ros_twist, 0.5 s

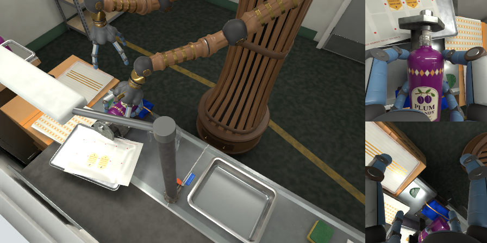R 584 -592 999, 0 0 -100, 0 100 0, 195, tips 0 -110 179, 109 0 179, 0 109 179, -109 0 179. L 814 -339 936, 45 -30 -84, 63 -56 54, 106, tips 0 61 178, 62 -2 178, 3 -65 179, -63 1 179. Camera 1185 262 1850, -45 -29 -84, -55 83 1

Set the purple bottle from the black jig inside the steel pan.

right_twist: {linear: {x: 0.000, y: 0.000, z: 0.000}, angular: {x: 0.00, y: 0.00, z: 0.00}}
right_gripper: {position: 0.195}
right_thumb: {thumb_x: 0.000, thumb_y: 0.000, thumb_z: 0.000}
right_index: {index_x: 0.000, index_y: 0.000, index_z: 0.000}
right_middle: {middle_x: 0.000, middle_y: 0.000, middle_z: 0.000}
right_ring: {ring_x: 0.000, ring_y: 0.000, ring_z: 0.000}
left_twist: {linear: {x: -0.061, y: -0.002, z: 0.014}, angular: {x: -0.01, y: 0.22, z: -0.01}}
left_gripper: {position: 0.092}
left_thumb: {thumb_x: 0.000, thumb_y: 0.000, thumb_z: 0.000}
left_index: {index_x: 0.000, index_y: 0.004, index_z: 0.000}
left_middle: {middle_x: -0.003, middle_y: -0.001, middle_z: -0.002}
left_ring: {ring_x: 0.000, ring_y: -0.004, ring_z: -0.002}
